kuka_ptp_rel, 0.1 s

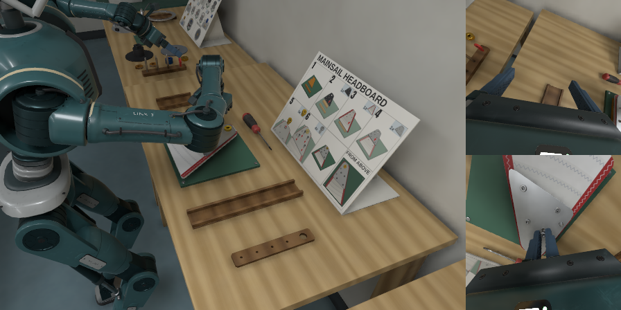R joints 76 14 -83 85 -104 92 -154, 470 -9 907, 0 1 -100, -69 73 1, 10. L joints 62 89 -63 134 -129 65 62, 446 365 1030, 70 11 -71, 15 -99 0, 110. Torso joints 405. Base. Camera 168 -885 1541, 30 71 -63, 92 -39 0

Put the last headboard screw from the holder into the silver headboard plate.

R: PTP_REL {A1 -0.22, A2 -0.03, A3 -0.16, A4 0.06, A5 -0.19, A6 -0.21, A7 0.12}
R: GRIP(0.0)
